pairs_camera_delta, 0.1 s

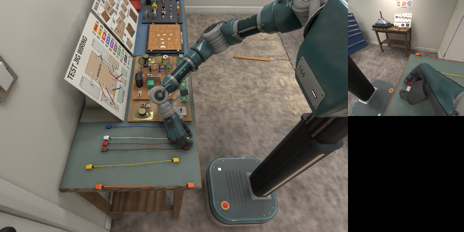R 68 90 857, 58 45 67, 2 82 -57, 9, tips 15 30 124, 15 64 125, 6 44 74, -10 40 66, -22 40 59. Base. Camera 1550, 1 -57 -82

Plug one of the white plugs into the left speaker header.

position x=-6 y=+0 z=+0 grip=+1 thumb thumb_x=+0 thumb_y=+0 thumb_z=+0 index index_x=+0 index_y=+0 index_z=+0 middle middle_x=+0 middle_y=+0 middle_z=+0 ring ring_x=+0 ring_y=+0 ring_z=+0 little little_x=+0 little_y=+0 little_z=-1 | base forward=+0 left=+0 turn_left=+0.0
